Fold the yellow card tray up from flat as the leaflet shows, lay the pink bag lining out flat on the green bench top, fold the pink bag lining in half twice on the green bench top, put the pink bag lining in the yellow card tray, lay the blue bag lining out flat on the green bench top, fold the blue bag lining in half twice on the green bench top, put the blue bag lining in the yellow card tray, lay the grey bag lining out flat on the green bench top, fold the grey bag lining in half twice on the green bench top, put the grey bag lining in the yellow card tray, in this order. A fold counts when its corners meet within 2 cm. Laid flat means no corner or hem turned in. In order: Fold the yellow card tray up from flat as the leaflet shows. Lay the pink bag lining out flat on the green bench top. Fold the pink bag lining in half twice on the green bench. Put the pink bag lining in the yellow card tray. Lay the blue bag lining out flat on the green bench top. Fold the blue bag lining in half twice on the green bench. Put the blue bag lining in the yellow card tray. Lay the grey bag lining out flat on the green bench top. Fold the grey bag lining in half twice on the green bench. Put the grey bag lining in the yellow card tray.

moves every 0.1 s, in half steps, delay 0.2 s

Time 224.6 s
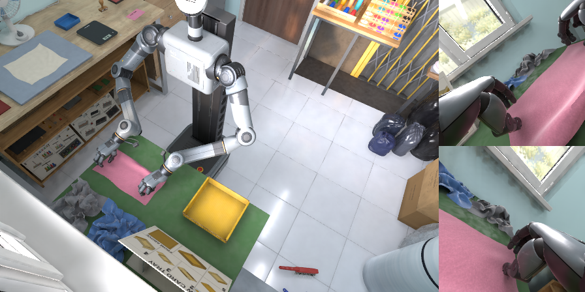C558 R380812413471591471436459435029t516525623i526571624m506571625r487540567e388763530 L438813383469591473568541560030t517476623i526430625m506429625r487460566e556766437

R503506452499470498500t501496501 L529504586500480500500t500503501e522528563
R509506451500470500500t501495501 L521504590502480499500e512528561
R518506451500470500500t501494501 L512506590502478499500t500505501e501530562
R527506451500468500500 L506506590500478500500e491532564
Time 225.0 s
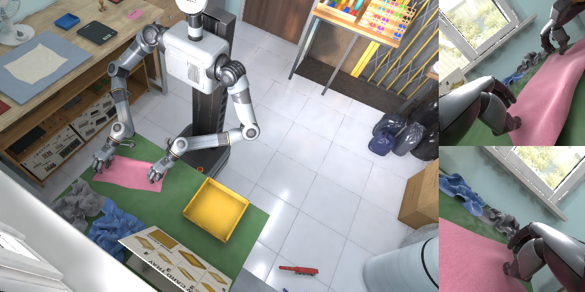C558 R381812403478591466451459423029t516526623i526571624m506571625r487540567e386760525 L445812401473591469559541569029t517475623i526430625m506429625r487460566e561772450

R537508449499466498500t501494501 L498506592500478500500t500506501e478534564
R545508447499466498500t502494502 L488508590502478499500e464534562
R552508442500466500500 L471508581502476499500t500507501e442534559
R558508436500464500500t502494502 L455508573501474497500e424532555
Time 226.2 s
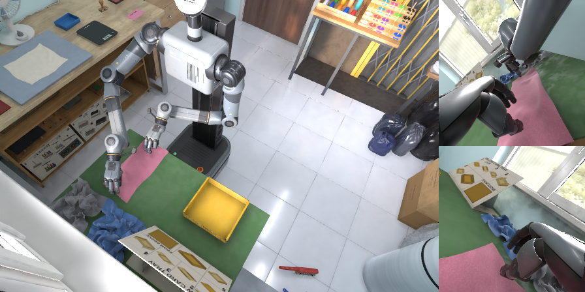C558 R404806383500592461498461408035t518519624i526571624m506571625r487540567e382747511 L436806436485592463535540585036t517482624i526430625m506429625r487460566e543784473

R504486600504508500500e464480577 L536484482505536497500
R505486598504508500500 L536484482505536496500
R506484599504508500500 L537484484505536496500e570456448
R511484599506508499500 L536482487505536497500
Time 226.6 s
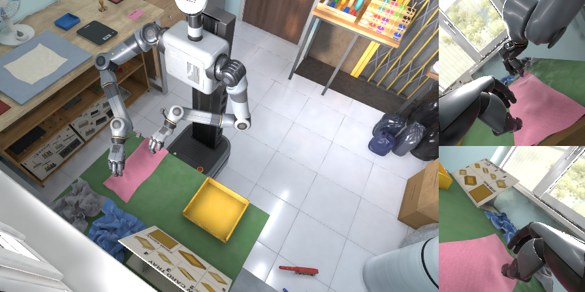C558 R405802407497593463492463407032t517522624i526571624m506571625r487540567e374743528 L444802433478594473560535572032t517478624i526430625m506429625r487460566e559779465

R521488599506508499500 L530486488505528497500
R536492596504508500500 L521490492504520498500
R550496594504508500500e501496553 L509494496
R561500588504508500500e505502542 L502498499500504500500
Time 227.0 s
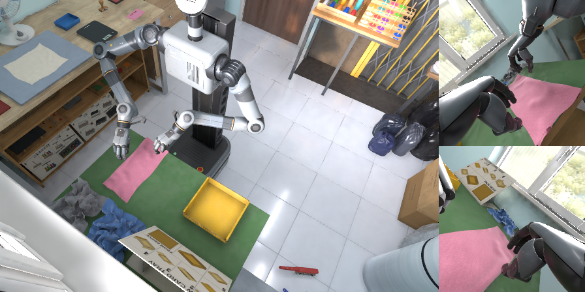C558 R408799426495594466486466407032t517522624i526571624m506571625r487540567e372740544 L450800431475595480574531560031t517477624i526430625m506429625r487460566e571769456

R564502587504508500500e509512538
R562502581505508497500e512516534
R538502550504506498500e510512520
R516502519
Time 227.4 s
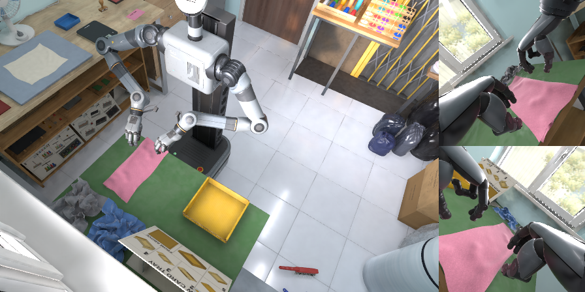C558 R421799445494595469481468407032t517522624i526571624m506571625r487540567e373742553 L451799431475595481576531557031t517477624i526430625m506429625r487460566e572769455

hold
hold
hold
hold
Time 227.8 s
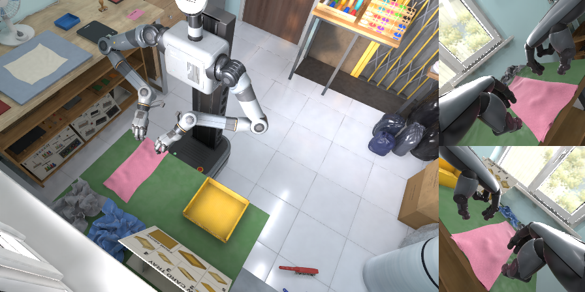C558 R424799449493595470479469407032t517522624i526571624m506571625r487540567e374743554 L451799431475595481576531557031t517477624i526430625m506429625r487460566e572768455

R498500501 L500500500
R497502499 L499502498
hold
hold
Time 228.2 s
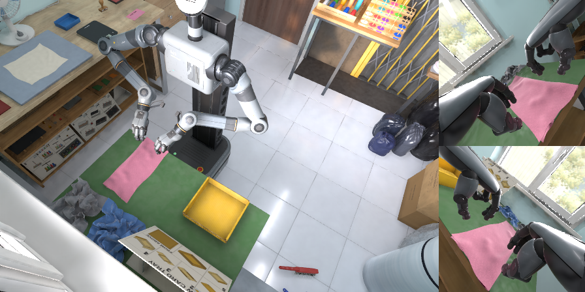C558 R424799449493595470479469407032t517522624i526571624m506571625r487540567e374743554 L451799431475595481576531557031t517477624i526430625m506429625r487460566e571768455

hold
R500514478496498502500t500497500i500503500m500503500 L473514491497502504500t500502500i500498500m500498500
R499528456492496502500t500492500i501509500m500509500 L447528482495504507500t500507500i501492500m500492500
R496536451490496503500t500487500i501514500m500514500 L440536478495504507500t500513500i501487500m500487500
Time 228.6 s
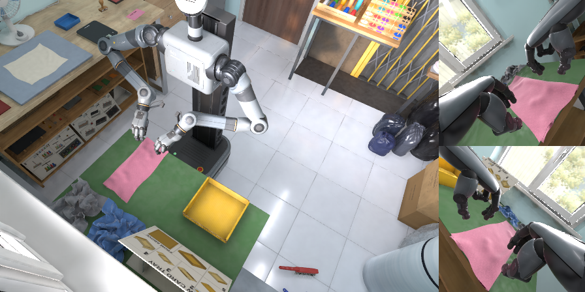C558 R424800447493595469479468407033t517522624i526571624m506571625r487540567e374744552 L449800430474595481576533556032t517478624i526429625m506429625r487460566e570770455

R496538460492496502500t500483500i502517500m500517500 L451538482496504506500t500517500i502483500m500483500
R501538479t500483500i502516500m500516500 L473536491t500518500i502483500m500483500
R503534496497498499500e509514496 L494534501
R508522512e504506505 L511522519
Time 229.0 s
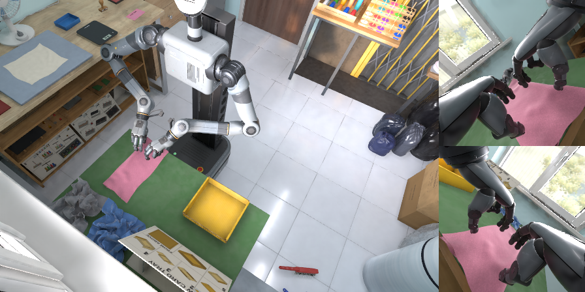C558 R423809439493593464482463409072t517503624i528591625m506591625r487540567e377750548 L438809426470593479576537553071t517497624i528409625m506409625r487460566e562774455

R512508521 L521506530498500501500t500503499
R511488519496500502500t501494499 L519486524497500504500t500505499e523494515
R508468516490500503500t501492499 L514466515495500509500t500507499
R521468539478500504500t500496499 L526468536487500520500t500504499
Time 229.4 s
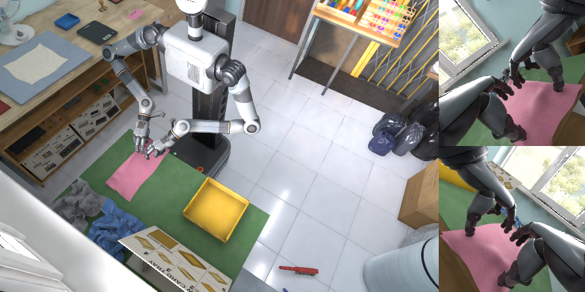C558 R425809442493593463483462409077t517501624i528594624m506594625r487540567e378751550 L441809431469592478576538553076t517499624i528406625m506406625r487460566e565774458

R538488568470502506500t500499500e523512565 L546488562482498527500t500501500e561490608
R542516573467502505500t500501500e527518556 L548516568479500526500t500499500e556486611
R532538556470500506500 L537540553482500522500e538480555
R520556537471498505500 L524560535485500523500e523482487
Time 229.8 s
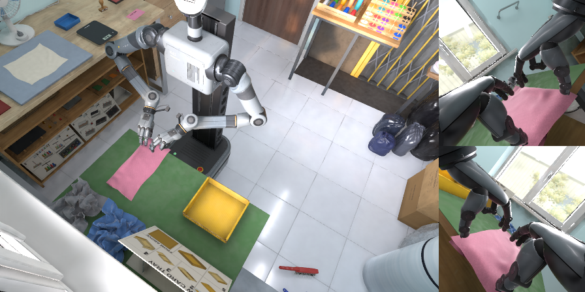C558 R431806452489583446484445418080t517498623i528594624m506595625r487540567e381752560 L449805440455583467567556548080t517502623i528406625m506406625r487460566e575772475

R504568513470498506500 L512572510482502527500e499492438
R489568492470500506500 L497568486482504527500e475506430
R475542468481500502500 L481542465491504518500e465512446
R471508459 L472510456e471510467
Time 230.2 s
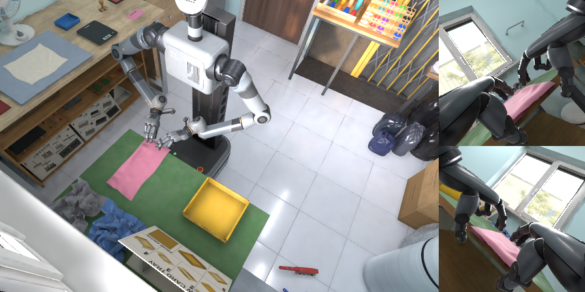C558 R433818456486569429487427433079t517499623i528594624m506595625r487540567e387759560 L451819443441569457556573539079t517501624i528406625m506406625r487460566e575770468

R482480471 L481480469500500500500e492502488
R496468491 L496468491
R500476500 L503476501
hold
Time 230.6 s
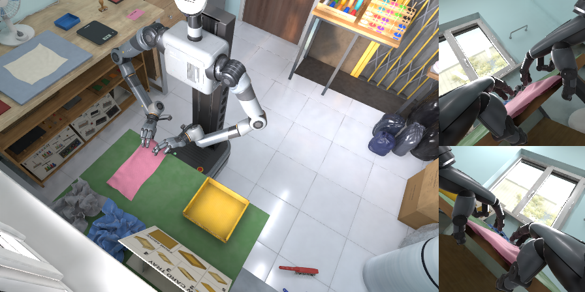C558 R429816449486567427487426434079t517499623i528594624m506595625r487540567e385759557 L447817437439567457554574539079t517501624i528406625m506406625r487460566e573771464

hold
hold
Lt500497501
Rt500502500i500498500m500499500 Lm500501500
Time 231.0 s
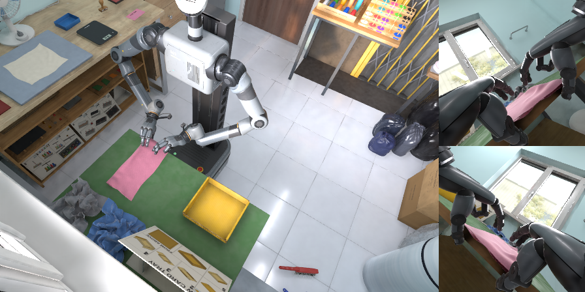C558 R429815449486567427487426434080t517499623i528594624m506595625r487540567e385758558 L447816437439567457555574538081t517503623i528406625m506406625r487460566e573771464

R501500506t500508500i499492500m500493500 L504500503t500498501i499506500m500506500
R501498511t500513500i499487500m500488500 L507500505t500499500i499511500m500512500
R500498513t500513500i499487500m500488500 L512498505t500501500i499511500m500512500
R501498515t500498500i499488500m500488500 L512498507i499511500m500512500
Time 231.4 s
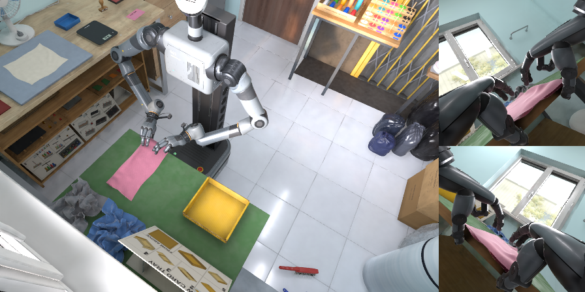C558 R429815451486567427487426434067t517504623i527587625m506589625r487540567e385758558 L448816438439567457554575538075t517503624i527411625m506411625r487460566e574771464

R501498515i499488500m500488500 L512498507t500501500i499511500m500512500
R503498514i499488500m500488500 L512498507i499512500m500512500
R503498514i499488500m500488500 L512498507i499512500m500512500
R503498514i499488500m500487500 L512498507i499513500m500513500
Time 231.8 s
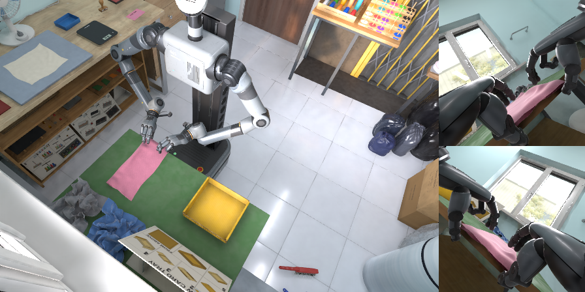C558 R429815454486567427487426434053t517504624i526572625m506574625r487540567e385757560 L451815439439567457554575538062t517504624i526425625m506426625r487460566e576769465

R501500511t500504500i500499500m500499499 L510500506i499508500m500506500
Rt500512500i500499499m500499498r500500499 Lt500492501i500502499m500502499
Rt500504500i500497500m500496500r500499500 Lt500497500i500504500m500503500
Rt500507500i500496500m500496501r500500501 Lt500493500i500504500m500504500
